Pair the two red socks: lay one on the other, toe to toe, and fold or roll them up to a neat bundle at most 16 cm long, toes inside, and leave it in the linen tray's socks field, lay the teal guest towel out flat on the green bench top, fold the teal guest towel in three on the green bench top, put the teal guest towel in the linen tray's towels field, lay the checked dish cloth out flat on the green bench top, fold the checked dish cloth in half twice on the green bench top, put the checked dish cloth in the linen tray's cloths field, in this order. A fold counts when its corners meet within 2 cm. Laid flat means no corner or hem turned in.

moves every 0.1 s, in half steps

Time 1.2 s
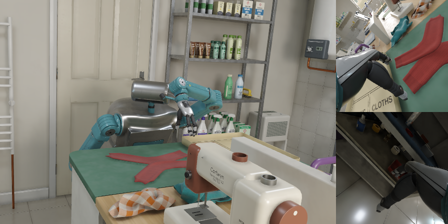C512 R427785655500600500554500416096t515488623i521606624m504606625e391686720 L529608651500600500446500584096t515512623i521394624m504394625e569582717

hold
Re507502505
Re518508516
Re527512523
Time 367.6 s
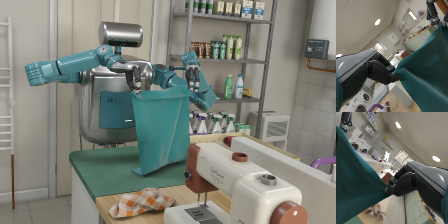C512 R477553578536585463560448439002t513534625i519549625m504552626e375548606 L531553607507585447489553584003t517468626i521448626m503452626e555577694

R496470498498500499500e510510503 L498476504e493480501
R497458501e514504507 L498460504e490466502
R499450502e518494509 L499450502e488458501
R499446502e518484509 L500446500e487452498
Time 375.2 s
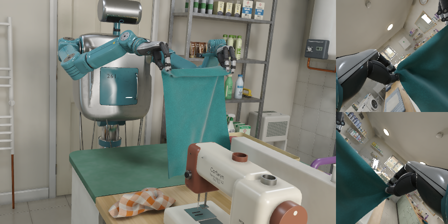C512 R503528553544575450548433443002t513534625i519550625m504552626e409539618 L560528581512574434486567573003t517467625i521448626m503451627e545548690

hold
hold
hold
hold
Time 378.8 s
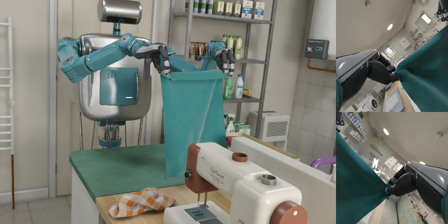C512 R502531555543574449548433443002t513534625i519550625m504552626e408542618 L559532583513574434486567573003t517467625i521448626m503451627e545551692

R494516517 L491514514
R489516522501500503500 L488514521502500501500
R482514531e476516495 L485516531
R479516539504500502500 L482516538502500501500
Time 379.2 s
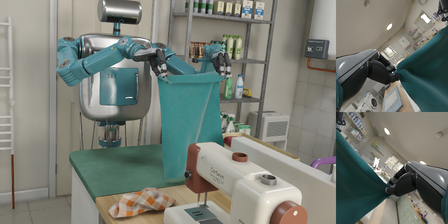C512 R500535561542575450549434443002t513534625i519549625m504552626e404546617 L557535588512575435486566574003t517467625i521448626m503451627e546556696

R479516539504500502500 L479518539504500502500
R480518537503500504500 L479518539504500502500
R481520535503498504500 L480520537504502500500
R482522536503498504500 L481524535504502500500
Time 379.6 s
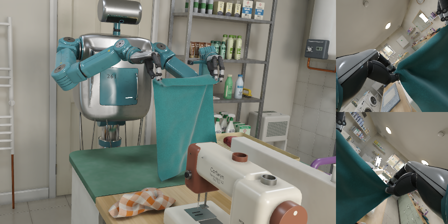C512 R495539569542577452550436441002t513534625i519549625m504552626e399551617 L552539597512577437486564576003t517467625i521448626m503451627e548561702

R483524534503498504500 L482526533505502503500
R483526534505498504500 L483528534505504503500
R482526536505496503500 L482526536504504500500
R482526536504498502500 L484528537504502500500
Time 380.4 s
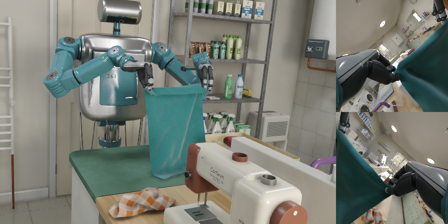C512 R488551585540582458556443440002t513534625i519549625m504552626e390559619 L545551612509582443489558581003t517467626i521448626m503452626e550568716

R481534535504492506500 L484532532508504502500
R483532534504492506500 L484534532508504502500
R482536533506492505500 L486536533508504502500
R479538534506492505500 L485538535508504502500
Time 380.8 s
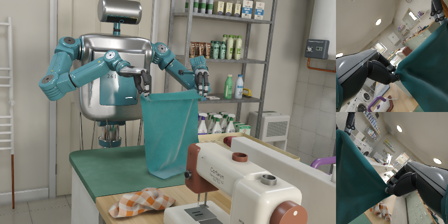C512 R484559593539585464561447442002t513534625i519549625m504552626e385563621 L541559620506585447490553584003t518468626i521448626m503452626e551571724

R480540532505492507500 L483540534508504502500
R482540533505492507500 L481540535508504502500
R482544533506494505500 L481542535508504502500
R482544531505494504500e473514509 L482542533508504502500
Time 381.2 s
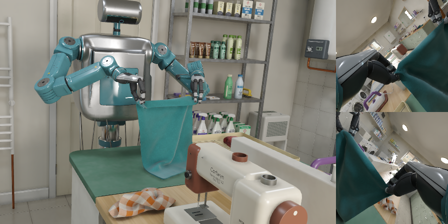C512 R480568600537588469566452443002t514534625i519549625m504551626e379567624 L537568627504587452492548587003t518468626i521449626m503452626e550573732

R488528521503496504500 L490528520
R496510507
L500500500
hold
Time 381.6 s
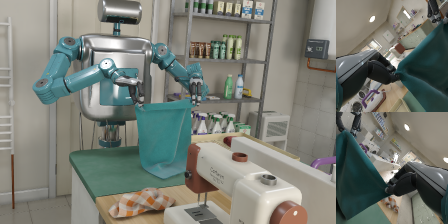C512 R479571602536588470568453443002t514534625i519549625m504551626e377568624 L536570629503588453493547588003t518468626i521449626m503452626e550574735

hold
hold
hold
hold
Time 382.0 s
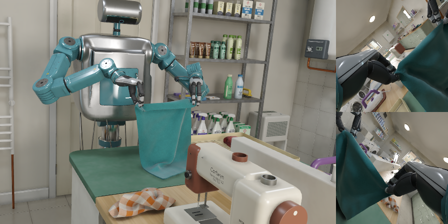C512 R479571602536588470568453443002t514534625i519549625m504551626e377568624 L536570629503588453493547588003t518468626i521449626m503452626e550574735

hold
hold
hold
hold
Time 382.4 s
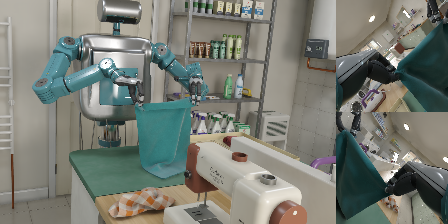C512 R479571602536588470568453443002t514534625i519549625m504551626e377568624 L536570629503588453493547588003t518468626i521449626m503452626e550574735

hold
hold
hold
hold
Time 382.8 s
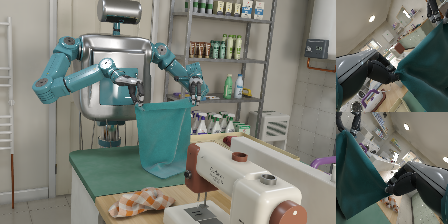C512 R479571602536588470568453443002t514534625i519549625m504551626e377568624 L536570629503588453493547588003t518468626i521449626m503452626e550574735

hold
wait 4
R503472490498502499500 L502482492498498499500
R507446481495504496500 L503466484495498497500
R511436477495504493500 L504460478492496498500
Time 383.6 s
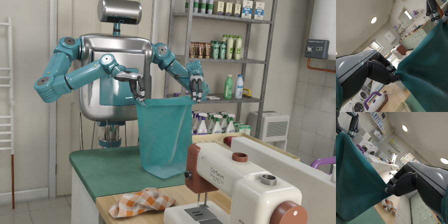C512 R480563599537587468566451443002t514534625i519549625m504551626e379566623 L537566627505587451492550586003t518468626i521449626m503452626e550573732

R511438477496504494500 L504460478494496499500
R510440474495506496500 L503460475494496499500
R511442472494506495500 L504462473492496498500
R512446470494506495500 L508464470492496498500
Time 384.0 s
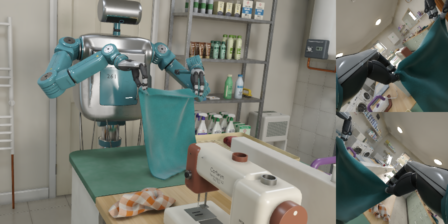C512 R482550593539584463561446442002t513534625i519549625m504552626e384560620 L538557621507584446490554583003t517468626i521448626m503452626e550572725

R511450472495504493500 L510464469492496498500
R511458472495504493500 L512468470492498498500
R514462471494506495500e516476490 L512472470492498498500
R517464470495506496500 L511476468494496499500
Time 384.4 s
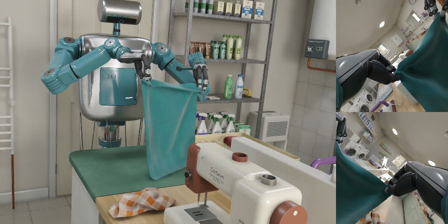C512 R485541587541581458557441442002t513534625i519549625m504552626e388555617 L540550614509581442488559580003t517468626i521448626m503452626e549570718

R518466467495504496500 L513476464494498499500
R518470464495504496500 L517476461494498499500
R520470463495504496500 L519476460494498499500
R521472461495504496500 L522476460494498499500
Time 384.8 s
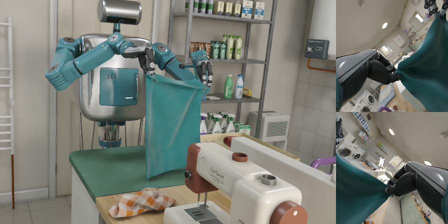C512 R489534579542579455554438442002t513534625i519549625m504552626e393551616 L544545605510579439487562578003t517468626i521448626m503452626e548568710

R521474461495504496500 L521476457494498499500
R521478461495504496500 L521480457492498498500
R518482462494502495500 L520484459492498498500
R518486464494502495500 L522490460494498499500
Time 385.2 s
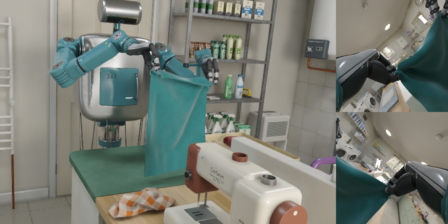C512 R494530570543576451550435443002t513534625i519549625m504552626e398548616 L548541596511576436487565575002t517467626i521448626m503452626e547564704

R517490466495504496500 L522494460494498499500
R516494468 L520496463
R515498469 L518498467
R514498471 L519500469
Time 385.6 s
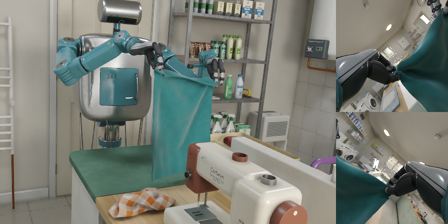C512 R497529563543575450549433443002t513534625i519549625m504552626e401545616 L553541588512574434487567573002t517467626i521448626m503452626e545561698

R516498472 L517502470
R516500472 L517504470
R515504474 L516502472
R513506473 L515504474
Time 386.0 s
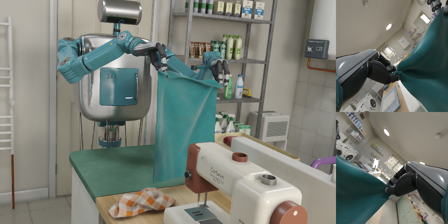C512 R500529557543575450549433443002t513534625i519549625m504552626e405543617 L556541582512574434487567573002t517467626i521448626m503452626e544558694

R512508475 L513504473
R513508478 L512508475
R510508480 L511508478
R505506489
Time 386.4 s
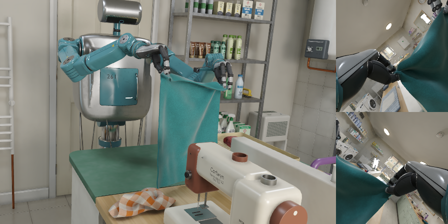C512 R503531552543575450549433443002t513534625i519549625m504552626e408541618 L559543576512574434486567573002t517467626i521448626m503452626e542555690

R502502496 L504500497
hold
hold
hold
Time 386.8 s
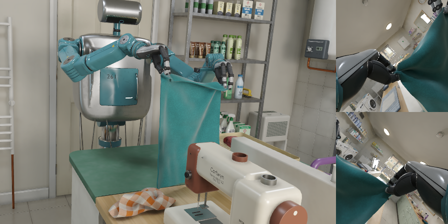C512 R503531552544574449549433444002t513534625i519549625m504552626e409541618 L559543576512574434487567573002t517467626i521448626m503452626e542555690

hold
hold
hold
hold
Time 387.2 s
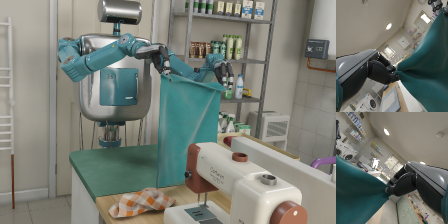C512 R503531552544574449549433444002t513534625i519549625m504552626e409541618 L559543576512574434486567573002t517467626i521448626m503452626e542555690

hold
hold
hold
hold
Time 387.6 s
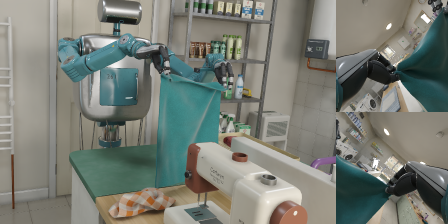C512 R503531552544574449549433444002t513534625i519549625m504552626e409541618 L559543576512574434486567573002t517467626i521448626m503452626e542555690

hold
hold
hold
hold
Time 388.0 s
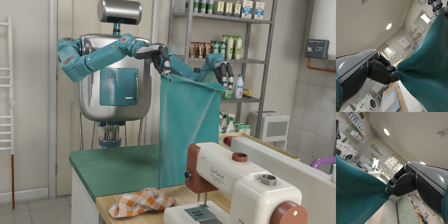C512 R503531552544574449549433444002t513534625i519549625m504552626e409541618 L559543576512574434486567573002t517467626i521448626m503452626e542555690

hold
hold
hold
hold
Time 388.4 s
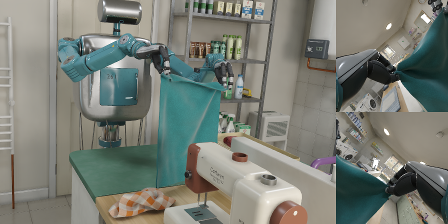C512 R503531552544574449549433444002t513534625i519549625m504552626e409541618 L559543576512574434486567573002t517467626i521448626m503452626e542555690

hold
hold
hold
hold
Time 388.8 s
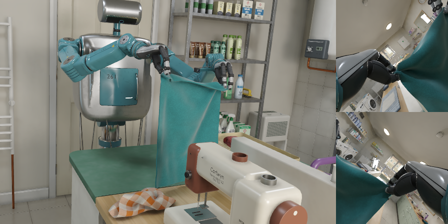C512 R503531552544574449549433444002t513534625i519549625m504552626e409541618 L559543576512574434486567573002t517467626i521448626m503452626e542555690

hold
hold
hold
hold
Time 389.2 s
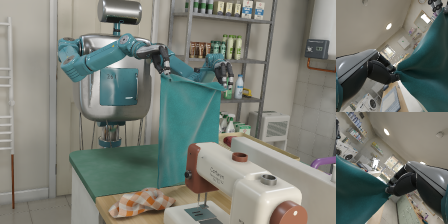C512 R503531552544574449549433444002t513534625i519549625m504552626e409541618 L559543576512574434486567573002t517467626i521448626m503452626e542555690

hold
hold
hold
hold
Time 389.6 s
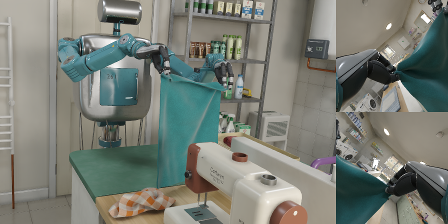C512 R503531552544574449549433444002t513534625i519549625m504552626e409541618 L559543576512574434486567573002t517467626i521448626m503452626e542555690

hold
hold
hold
hold
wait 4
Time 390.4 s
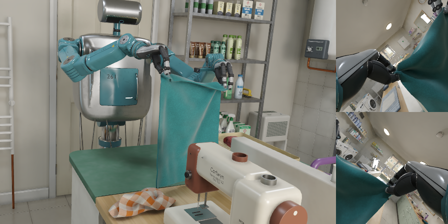C512 R503531552544574449549433444002t513534625i519549625m504552626e409541618 L559543576512574434486567573002t517467626i521448626m503452626e542555690

R501514503e494504499 L501506503
R500528504 L502512505
R496534507 L500514509
R495532511 L499514511
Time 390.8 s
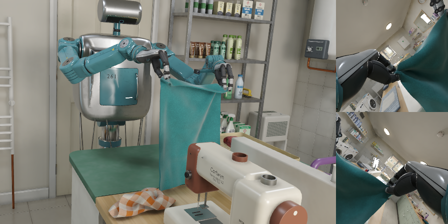C512 R503536553544574449549433444002t513534625i519549625m504552626e407544618 L559545577512574434486567573002t517467626i521448626m503452626e542557691

R493532514 L498514513
R492530516 L496514513
R490526520 L491516518502500501500
R489524523502500501500 L489518523
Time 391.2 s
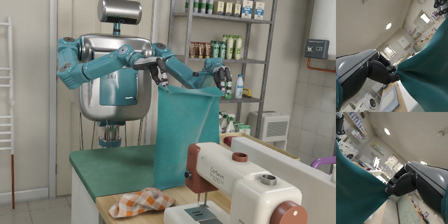C512 R501542557544574449548433444002t513534625i519549625m504552626e404550618 L558548581512575434486567573002t517467626i521448626m503452626e543560694

R486522529504500502500 L483518530503500499500
R485518535 L479516534504500500500
R484520537503500504500 L476516540
R482524536 L477520542504500502500
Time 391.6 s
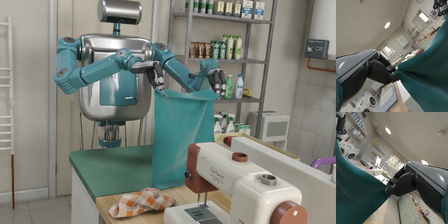C512 R498547564543576451549435442002t513534625i519549625m504552626e400555619 L554552588512576436486565575002t517467626i521448626m503452626e544566700

R483526534504500502500 L482522538504500502500
R486528533504498502500 L483522534504502502500
R485530531503496504500e477516502 L484526532504502500500
R485532531505498504500 L482530533506502501500
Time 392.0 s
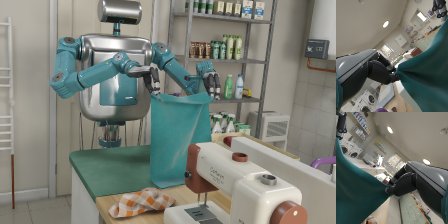C512 R494553571542578453551437442002t513534625i519549625m504552626e395560621 L550557596511578438487563577003t517467626i521448626m503452626e544570707

R484534532505498504500 L482532533506502501500
R483532534503498504500 L483532534504504502500
R482532536503498504500 L484532537504504502500
R481534535505496504500 L482532536506502501500
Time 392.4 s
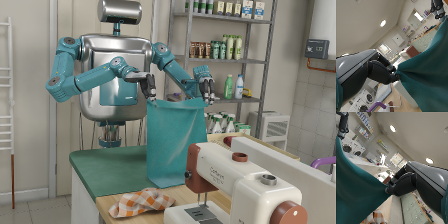C512 R491560579540580455554440441002t513534625i519549625m504552626e391565623 L546564604509580441488560579003t517468626i521448626m503452626e545574715

R479538534505494504500 L482534536506502501500
R481540535506494505500 L482536536506504501500
R481542535506494505500 L482536538508506502500
R481542535506492505500e470512507 L481538540508506502500
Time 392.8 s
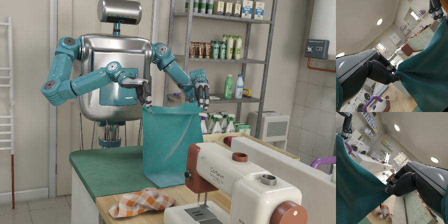C512 R487569587539583460558444441002t513534625i519549625m504552626e385569625 L543572612508583445489556582003t518468626i521448626m503452626e545577723

R481542535505492507500 L481538540508504502500
R480540537505492507500 L479538539509504500500
R480542541505492507500 L478540540509506500500e505500540
R481546544506492505500 L478540540508506502500
